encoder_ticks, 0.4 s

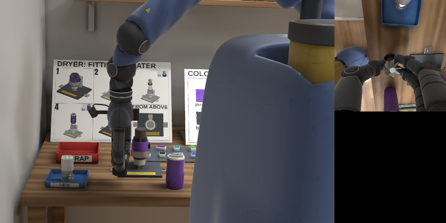R joints 137 -11 -124 113 -37 26 -129, 559 222 75, 6 -2 -100, 94 -33 6, 17, tips 0 -20 176, 15 19 178, -15 20 178. Torso joints 529. Camera -844 617 584, 91 -34 -24, -34 -94 4
3603,1928,632,3328,1629,2338,579,17,0,-20,176,15,19,178,-15,20,178,529

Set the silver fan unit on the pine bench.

3545,1925,647,3331,1593,2283,579,2,0,-10,173,15,12,175,-15,11,175,529
